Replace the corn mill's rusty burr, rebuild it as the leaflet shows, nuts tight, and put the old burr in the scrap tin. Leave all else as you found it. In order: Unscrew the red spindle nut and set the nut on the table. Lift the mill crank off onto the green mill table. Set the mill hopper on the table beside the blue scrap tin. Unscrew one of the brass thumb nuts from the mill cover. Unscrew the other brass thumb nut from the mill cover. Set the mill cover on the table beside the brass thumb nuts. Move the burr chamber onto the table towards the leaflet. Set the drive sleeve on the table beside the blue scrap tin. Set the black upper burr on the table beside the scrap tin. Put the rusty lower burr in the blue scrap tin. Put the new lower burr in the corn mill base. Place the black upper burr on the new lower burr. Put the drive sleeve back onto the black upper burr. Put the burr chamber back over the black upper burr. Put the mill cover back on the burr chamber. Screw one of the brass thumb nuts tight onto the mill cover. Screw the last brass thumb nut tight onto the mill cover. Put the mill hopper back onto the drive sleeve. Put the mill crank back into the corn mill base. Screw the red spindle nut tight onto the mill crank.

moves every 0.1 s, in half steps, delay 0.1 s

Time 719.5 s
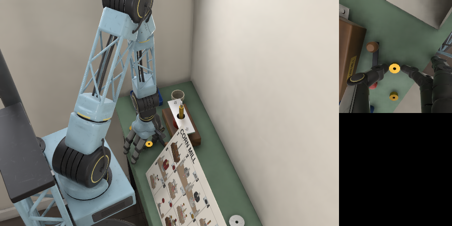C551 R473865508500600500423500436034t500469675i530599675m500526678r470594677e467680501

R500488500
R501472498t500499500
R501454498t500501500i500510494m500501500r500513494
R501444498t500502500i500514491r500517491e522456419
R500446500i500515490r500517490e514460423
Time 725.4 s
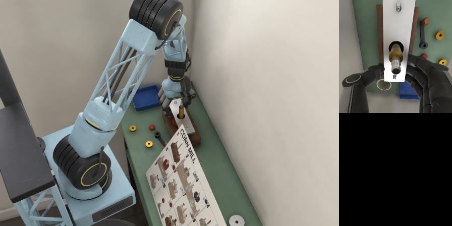C551 R502845542500600500405500468051t500461675i530535678m500535678r470535678e487678483

R500448500
R498418499
R500402497e459452443
R500398500e456454446
R497406498e458460449
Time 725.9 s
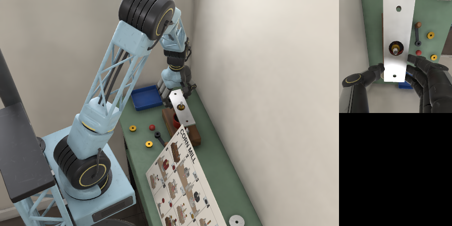C551 R502828542501600500405501468051t500461675i530535678m500535678r470535678e482671473

R480434493e461470462
R461464486499498502500e463478476
R432504481499494502500
R417532475500490500500
R411554473498484499500
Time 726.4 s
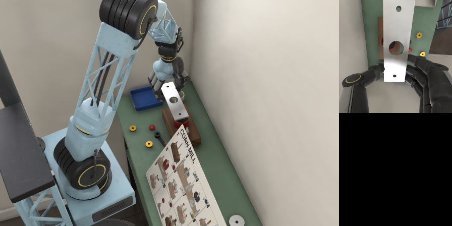C551 R492819539500600500406500466051t500461675i530535678m500535678r470535678e472663465

R416562473498480499500
R419568476499478502500
R420572477499476502500
R422574478500476500500
R424576479500478500500
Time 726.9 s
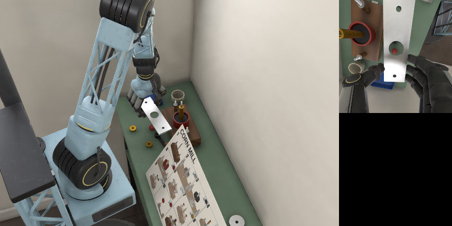C551 R468838532500600500415500447051t500461675i530535678m500535678r470535678e469667477

R431580482500480500500e490538582
R440584484498482499500e493546589
R457584488500486500500
R475576494500492500500
R491556496
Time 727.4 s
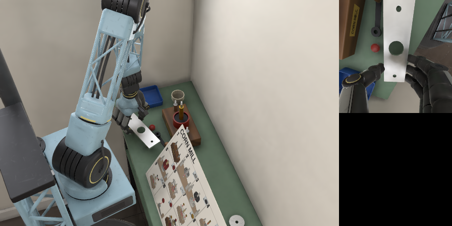C551 R456857529500600500423500436051t500461675i530535678m500535678r470535678e466676495

R498538499
R501518498
hold
hold
R500502500
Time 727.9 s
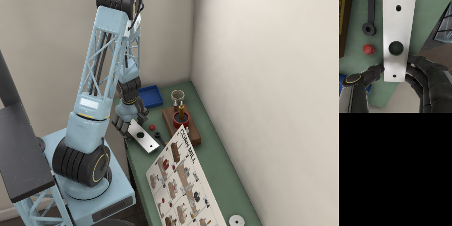C551 R455864529500600500424500436051t500461675i530535678m500535678r470535678e461682506

R500498500
hold
hold
hold
R500500500t500533490i500482496m500482496r500482496
Rt500514497i500492499m500493499r500492499
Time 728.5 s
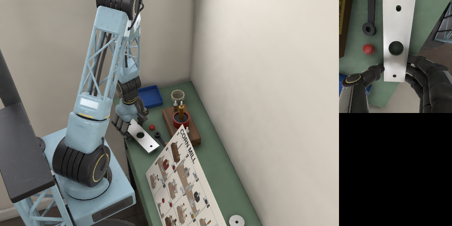C551 R455864529500600500424500436051t500461675i530535678m500535678r470535678e461682506

Rt500499500i500500501m500500501r500500501
Ri500501500m500501500r500501500
hold
Rt500500499i500501499m500501499r500501499
Rt500499500i500502500m500502500r500502500
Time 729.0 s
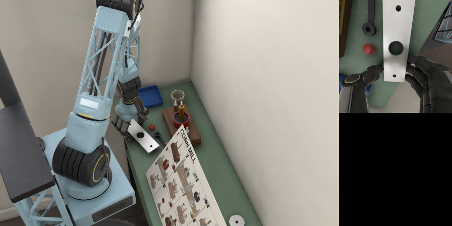C551 R455864529500600500424500436056t500458675i530537678m500537678r470537678e461682505

Rt500494500i500507500m500507500r500507500
Rt500492500i500508500m500508500r500508500
Rt500494501i500506500m500506500
Rt500498501
hold
Rt500501500
R500486500
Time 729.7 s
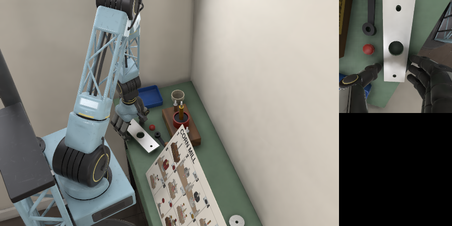C551 R455864529500600500424500436070t500451676i530545678m500545678r470545678e461682506

R501470498
R501460498
R501460498
R500474500
hold
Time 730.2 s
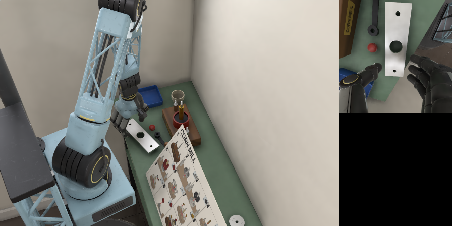C551 R455856529501600500424501436070t500452676i530545678m500545678r470545678e465676496

R500500500
hold
hold
Rt500496502i500509501m500505502r500509502
Rt500482504i500532501m500518503r500526501
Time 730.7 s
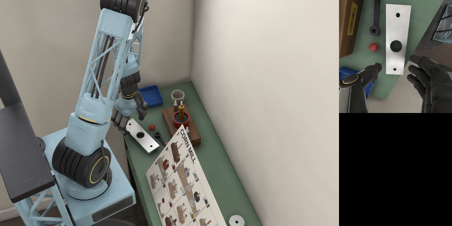C551 R455856529500600500424500436070t500452676i530545678m500545678r470545678e465676496

Rt500469503i500551496m500533502r500552494
Rt500462498i500565479m500537498r500563482
Ri500547478m500527497r500548480
Rt500484497i500523486r500525485
Rt500492498i500510492r500511492
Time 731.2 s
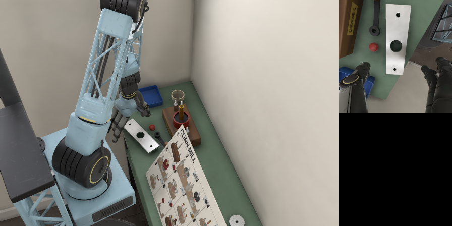C551 R455856529500600500424500436148t500415678i530615665m500586679r470613666e465676496

Rr500506495
R500498500
R500480500
R504458501t500501500m500499500
R516430502t500505500m500495500e511460427
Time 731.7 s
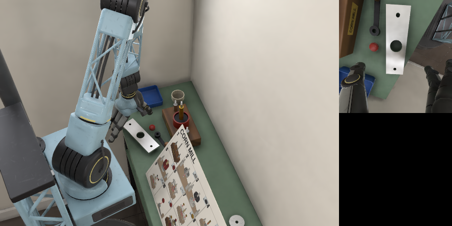C551 R455853529500600500424500436152t500407676i530625657m500591678r470621660e467674491

R530412507t500508500m500492500e495450412
R548408512500504500500t500510499m500491499e490452411
R564416514499508502500t500510499m500490499e500464421
R584432514499514502500t500509499m500490499e514478436
R595448512499518502500t500508500m500490500
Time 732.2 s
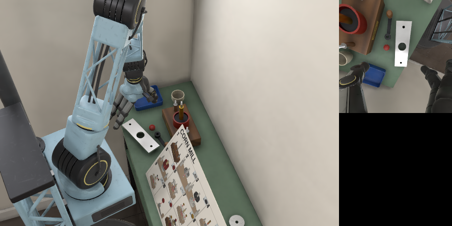C551 R466832531500600500421500438133t500420676i530625657m500577678r470620661e466663471

R603464508500522500500t500507500m500490500
R609478503500522500500t500506500m500489500
R610496495500522500500t500507500m500489500
R607514491500524500500t500508500m500489500
R593542488501522498500t500508500m500489500
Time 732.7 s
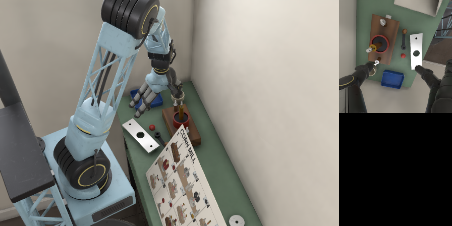C551 R490826532499600500412500453109t500429676i530625657m500562678r470620661e474664465

R575566485500520497500t500508500m500495500
R545582488500516497500t500509500m500495500
R522584494501510498500t500509500
R504568498501504498500t500509500
R500548500t500501500i500499501m500494500r500504496
